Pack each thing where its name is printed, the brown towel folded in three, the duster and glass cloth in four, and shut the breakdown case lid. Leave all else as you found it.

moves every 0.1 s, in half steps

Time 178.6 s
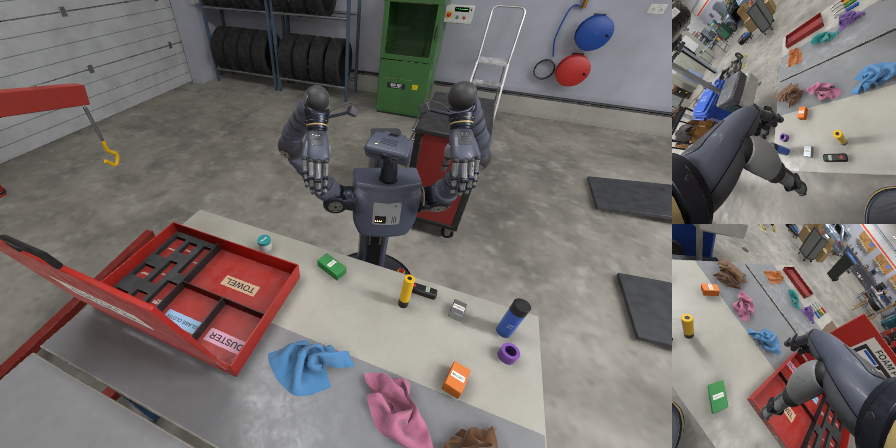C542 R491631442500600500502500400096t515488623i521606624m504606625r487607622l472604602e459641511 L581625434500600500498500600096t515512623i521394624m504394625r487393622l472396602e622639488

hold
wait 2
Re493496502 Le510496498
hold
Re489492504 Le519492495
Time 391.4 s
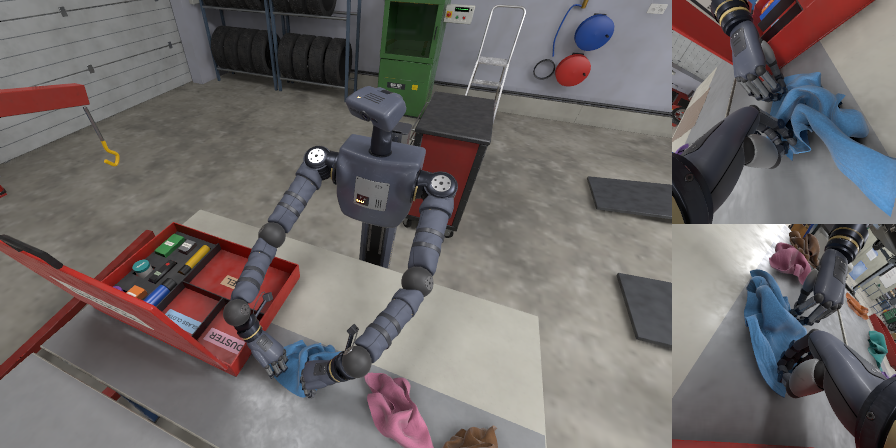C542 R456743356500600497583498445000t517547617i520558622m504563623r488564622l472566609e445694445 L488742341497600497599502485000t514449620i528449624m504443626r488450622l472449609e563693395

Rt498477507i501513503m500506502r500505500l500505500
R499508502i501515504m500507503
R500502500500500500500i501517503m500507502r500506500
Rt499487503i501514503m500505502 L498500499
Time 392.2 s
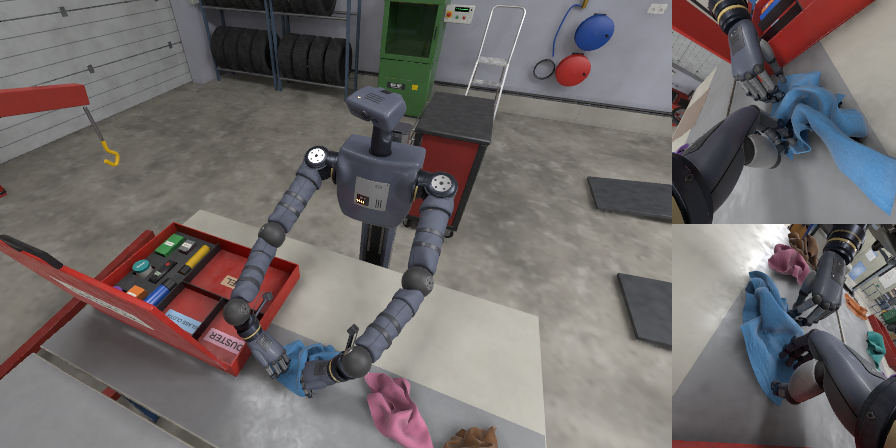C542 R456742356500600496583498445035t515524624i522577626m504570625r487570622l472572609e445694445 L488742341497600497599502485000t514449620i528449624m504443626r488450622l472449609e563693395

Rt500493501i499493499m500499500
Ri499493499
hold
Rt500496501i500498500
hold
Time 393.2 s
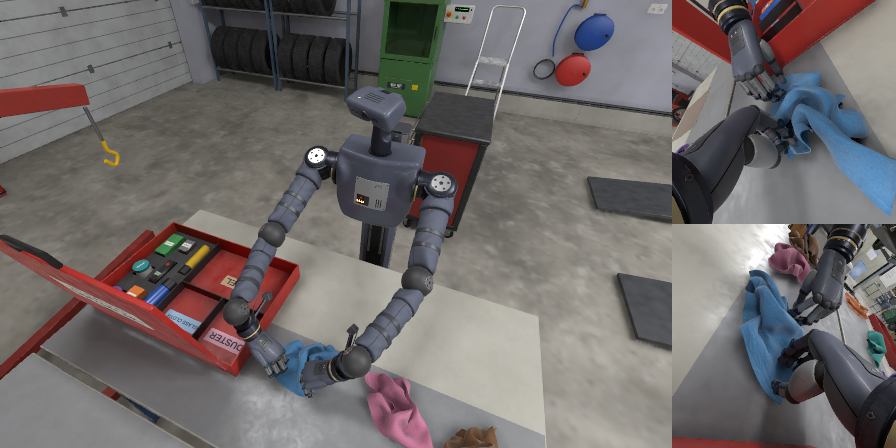C542 R455742356499600497583499445023t515529623i521565625m504567625r487564622l472566609e445693445 L488742341497600497599502485000t514449620i528449624m504443626r488450622l472449609e563693395

Rt501517496i500492498m500496499r500498500
Rt501511497i500494498m500496499r500498500l500498500
Rt501506498i500496499r500497500l500498500
Rt500503499i500497500m500497500r500497500l500497500 L500502500
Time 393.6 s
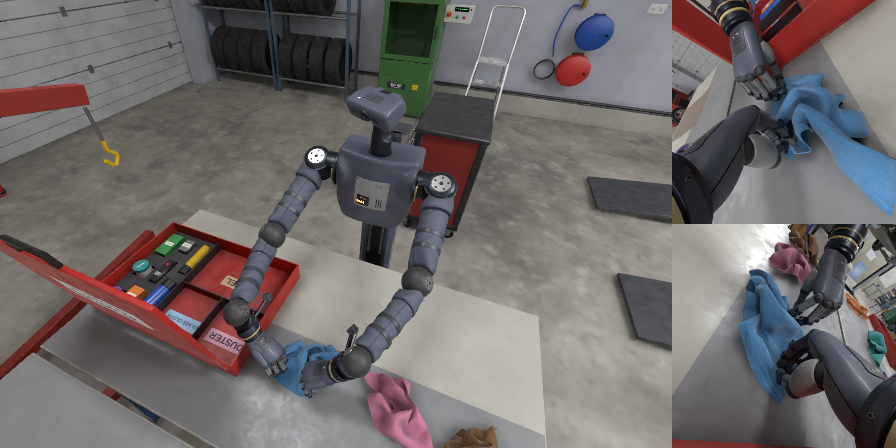C542 R456742356500600496583498445002t516543620i521558623m504563623r487562622l472564609e445694445 L488742341497600497599502485000t514449620i528449624m504443626r488450622l472449609e563693395

R499506502
Rt499486505i500507503m500502502r500504500l501504500
Rt499487505r500502500l501502500
R499508502t499493503i500505502m500502502r500497500l500497500
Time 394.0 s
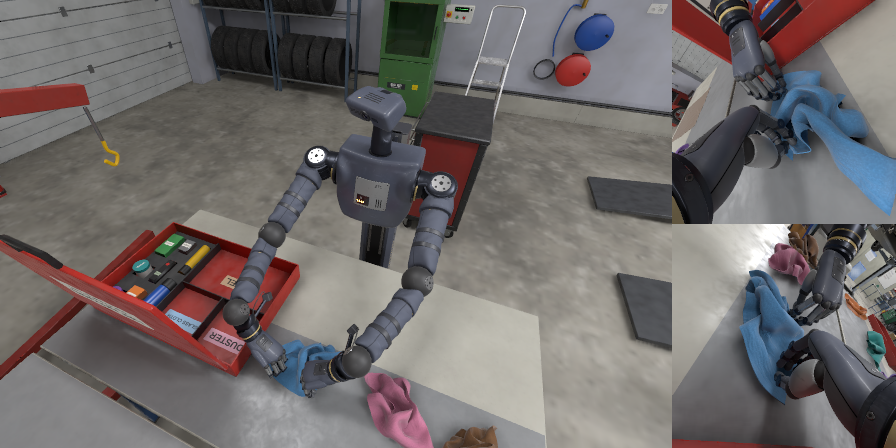C542 R456742356500600496583498445008t516538623i521559624m504563625r487563622l473565609e445694445 L488742341497600497599502485000t514449620i528449624m504443626r488450622l472449609e563693395

Rt500504499i500499500m500499500
Rt501509497i500496499m500497499r500495500l500496500
Rt500506498i500497499l500498500
R499508502t501507498i500496499m500497500
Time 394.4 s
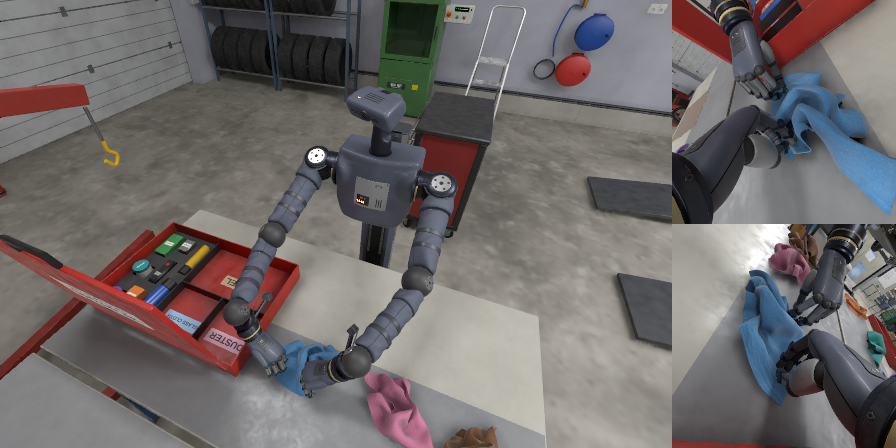C542 R456742356500600496583498445000t516544621i521557624m504560624r487557622l472560609e445694445 L488742341497600497599502485000t514449620i528449624m504443626r488450622l472449609e563693395

R499508502t500505498i500496499m500498500l500499500
R498500499500500500500t501505498r500499500l500499500
Rt501505499i500496499m500499500l500498500
R500502500t501505499m500499500r500499500
Ri500495499m500498500r500499500
Rt501506498r500498500l500499500
Rt499491503i500503501m500501501r500501500l500502500
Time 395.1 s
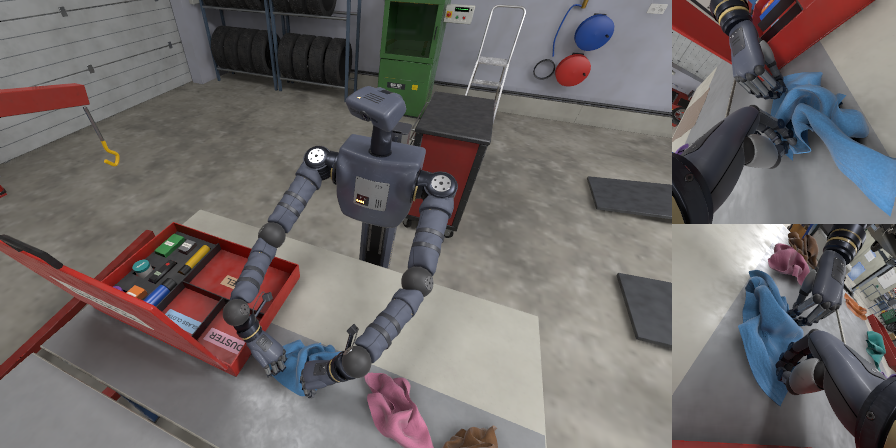C542 R456742356500600496583498445000t516546621i521556624m504557624r487555622l472557609e445694445 L488742341497600497599502485000t514449620i528449624m504443626r488450622l472449609e563693395

Rt499493503i500502501r500499500l501499500
R500506500t499492503i500503501r500499500
Rt500500502i500498501m500497501r500494500l500495500
Rl500495500
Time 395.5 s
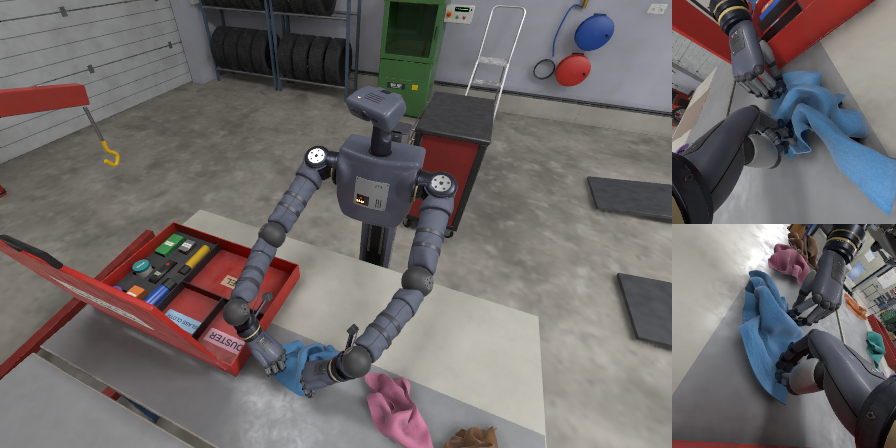C542 R456742356500600496583498445000t515542623i521556625m504557625r487553622l473556609e445694445 L488742341497600497599502485000t514449620i528449624m504443626r488450622l472449609e563693395

Rt500502501i500496500m500496500r500494500l500495500
Rt500504500i500495500m500495500l500495500
Rt500504500i500495500m500495500
Rt500504500i500494499m500495500
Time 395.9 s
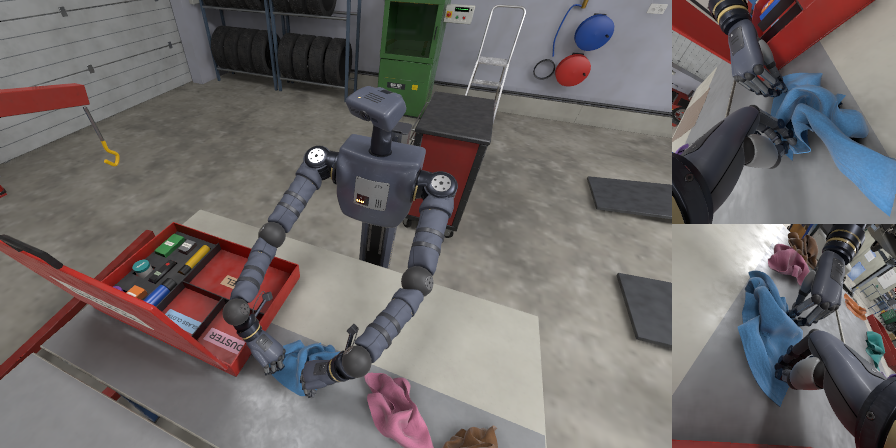C542 R456742356500600496583498445000t515543625i521553626m504552626r487548622l472549609e445694445 L488742341497600497599502485000t514449620i528449624m504443626r488450622l472449609e563693395

Ri500496498m500499499
Rt501509497i499492497m500497498
Rt501517494i498488496m500494498
Rt502521492i498486495m500493497
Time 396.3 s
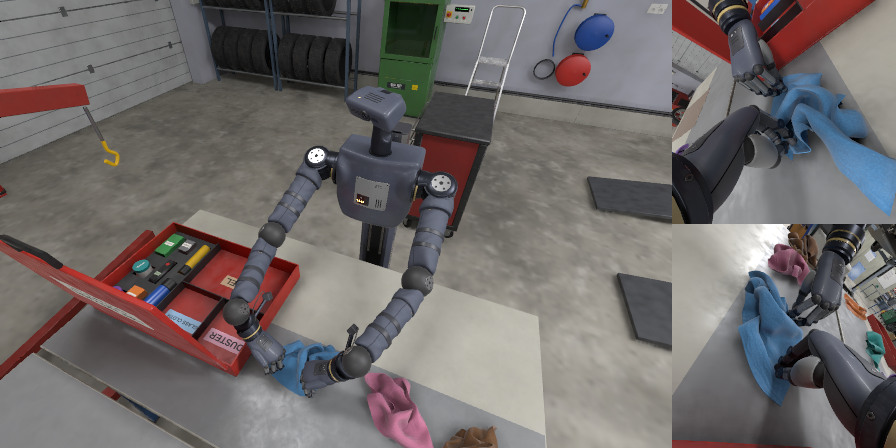C542 R456742356500600496583498445000t515545625i521552626m504550626r487548622l472549609e445694445 L488742341497600497599502485000t514449620i528449624m504443626r488450622l472449609e563693395

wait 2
Ri499486495
hold
R500506500
R498504499
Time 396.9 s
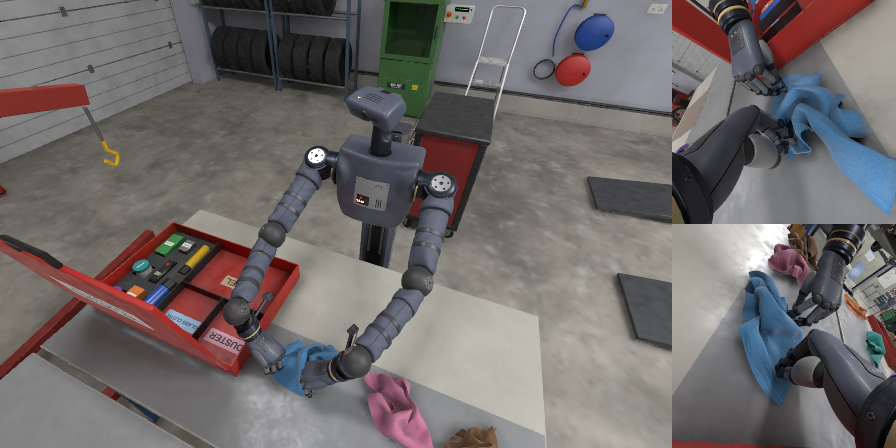C542 R456742356500600496583498445000t513546625i521552626m503549625r487548622l472549609e445694445 L488742341497600497599502485000t514449620i528449624m504443626r488450622l472449609e563693395

R498498499t503514495i500490496m501497498r500501500l500502500
R498492499t502505498i500494498m501499499r500502500l500503500
R498488493500496500500t501490500i500507500m500508500r500510500l500510500
R498488490498492499500t501496500i500505501m500503500r500504500l500506500 L500500500
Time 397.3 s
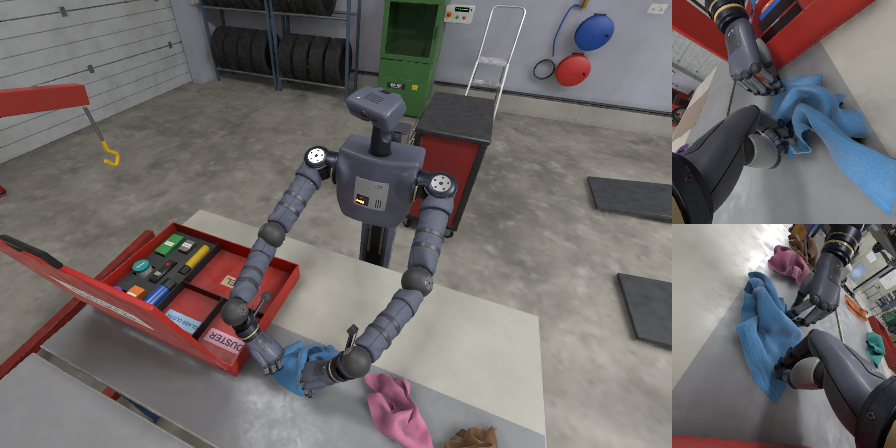C542 R455740355500600496584498446000t514541625i521553626m504553625r487553622l472555609e445692444 L488742341497600497599502485000t514449620i528449624m504443626r488450622l472449609e563693395

R499490486498492499500t501491500i500507500m500508501r500508500l500508500
R497494485498492499500t501498499i500501499m500502500r500502500l500502500
R497494487498492499500t500491499i500509499m500510500r500510500l499509500
R498496493500494500500t500484500i500515500m500512500r500515500l500513500
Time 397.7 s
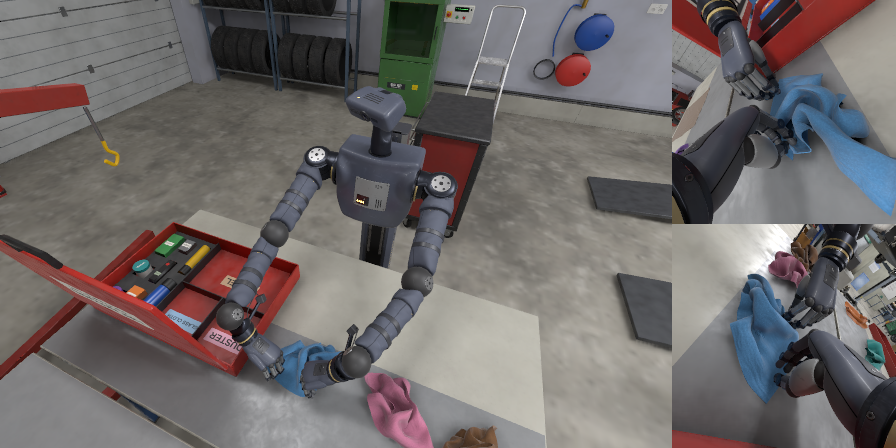C542 R455739352502600495587496451007t515536624i521558625m504558625r487558622l472560609e449686439 L488742341497600497599502485000t514449620i528449624m504443626r488450622l472449609e563692395

Rt500476500i500519500m500523500r500519500l500521500
Rt500479500i500520500r500520500l501517500
R500500500m500515500r500514500l501511500
Rl501505500
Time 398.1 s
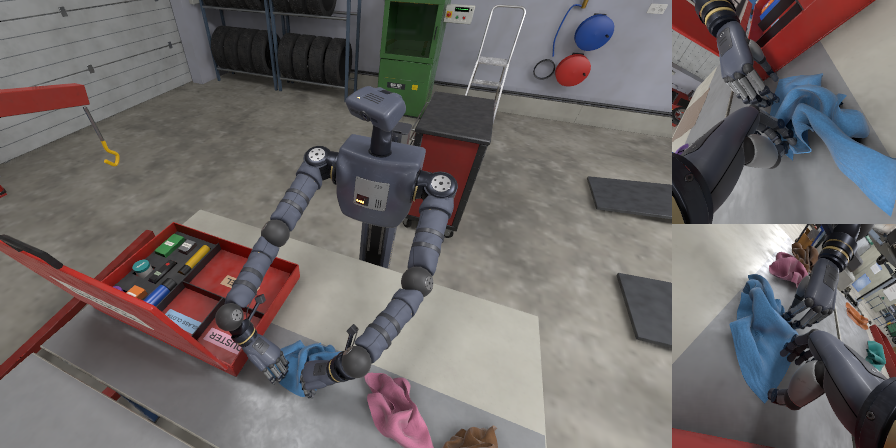C542 R455739352501600495588497452057t515511624i521583626m504583625r487583622l472583609e451684438 L488742341497600497599502485000t514449620i528449624m504443626r488450622l472449609e563692395

Rl500504500
Rl500503500
hold
R502502501
R503506500
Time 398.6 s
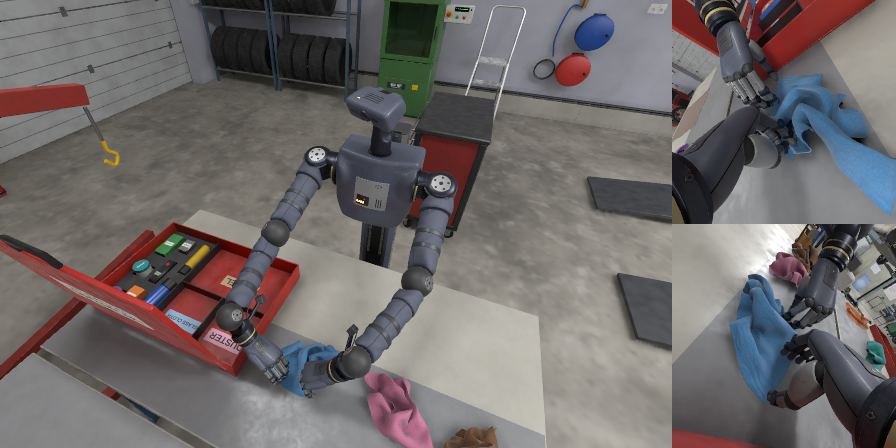C542 R455739352501600495588497452060t515509624i521584625m504585626r487584622l472587610e451684438 L488742341497600497599502485000t514449620i528449624m504443626r488450622l472449609e563692395

R503508500
R503506500
R503506500
hold
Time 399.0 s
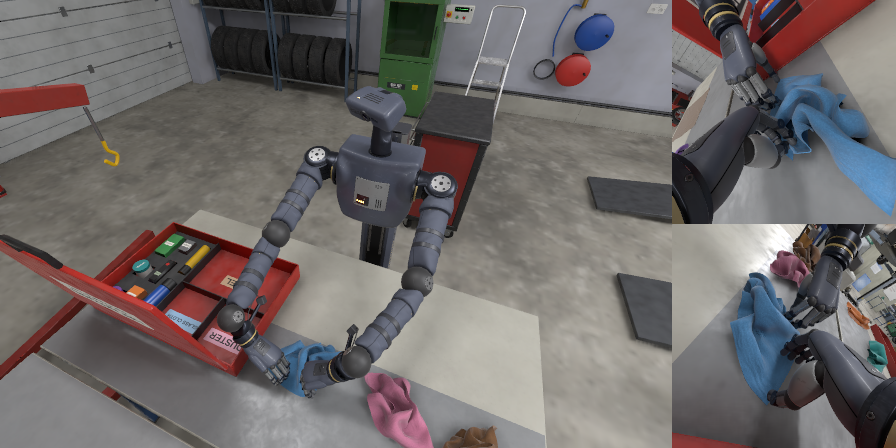C542 R455741352501600495588497452060t515509624i521584625m504585626r487584622l472587610e451684438 L488742341497600497599502485000t514449620i528449624m504443626r488450622l472449609e563692395

R500504500
R500504500
R500504500
R500504500
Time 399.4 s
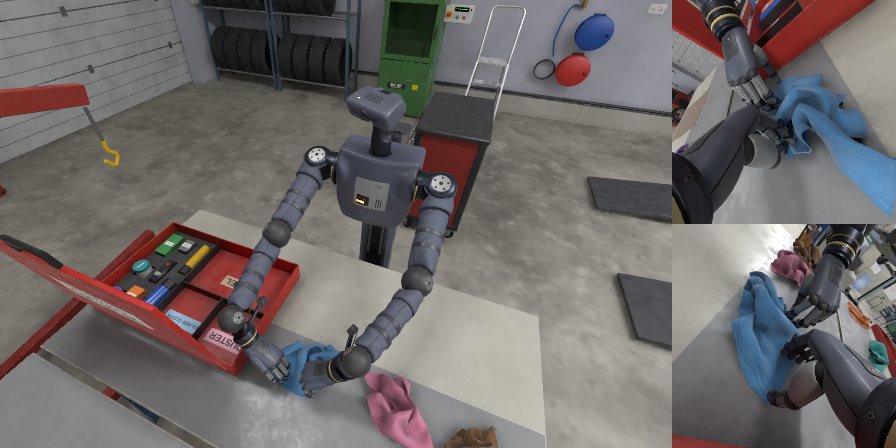C542 R455741352501600495588497452060t515509624i521584625m504585626r487584622l472587610e452684437 L488742341497600497599502485000t514449620i528449624m504443626r488450622l472449609e563692395

R500504500
R500506500
hold
R500500500
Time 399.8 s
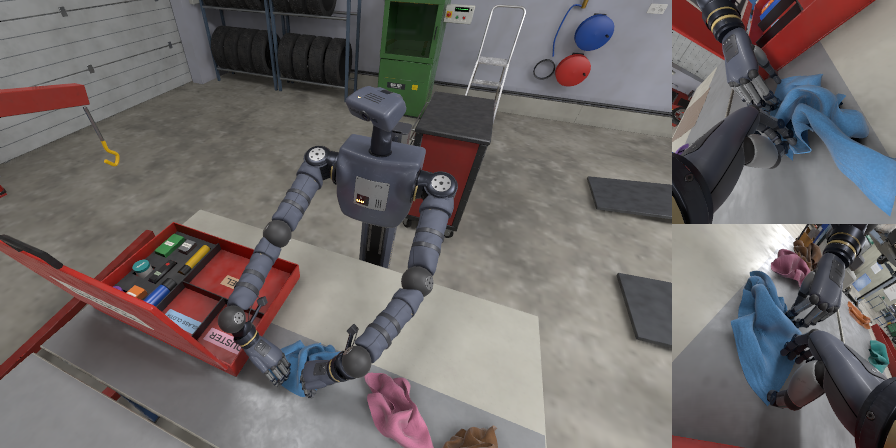C542 R456742352501600495588497452060t515509624i521584625m504585626r487584622l472587610e452684437 L488742341497600497599502485000t514449620i528449624m504443626r488450622l472449609e563692395

hold
hold
hold
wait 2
R499502502
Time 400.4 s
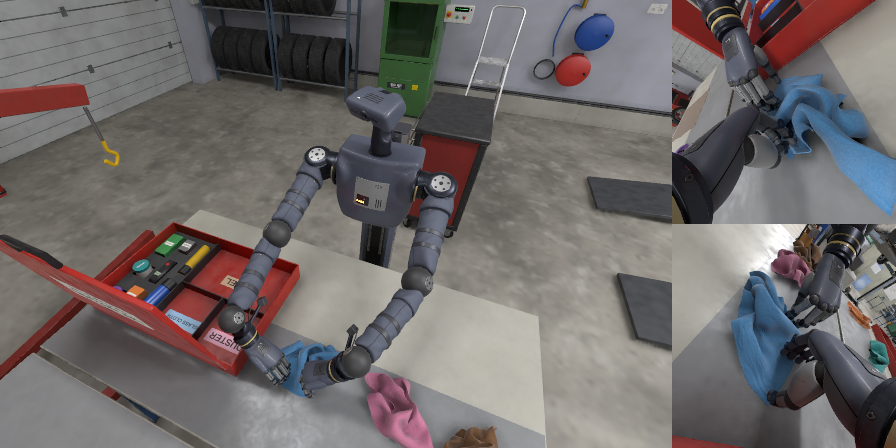C542 R456741352501600495588497452060t515509624i521584625m504585626r487584622l472587610e452684437 L488742341497600497599502485000t514449620i528449624m504443626r488450622l472449609e563692395

R499504502
R500506500
R500508500
R500508500500500497500t501500501
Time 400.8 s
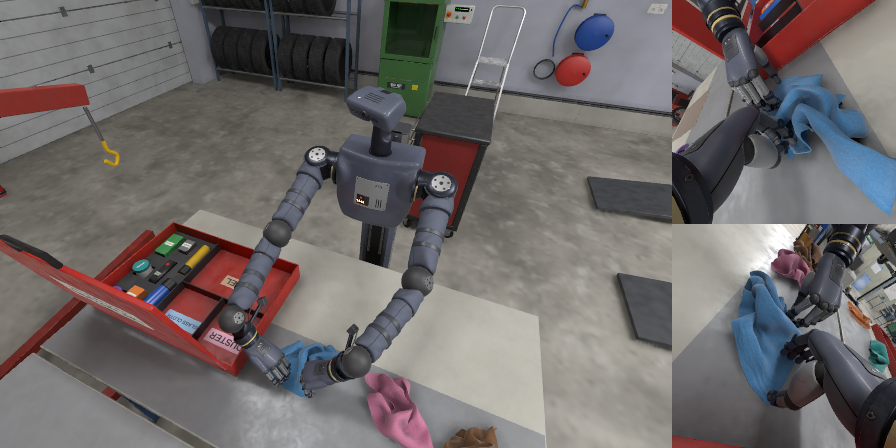C542 R456742352501600495588497452060t515509624i521584625m504585626r487584622l472587610e452684437 L488742341497600497599502485000t514449620i528449624m504443626r488450622l472449609e563692395

Rt501500501
hold
R499512502
Rt500502500i500498500m500498500r500498500l500498500
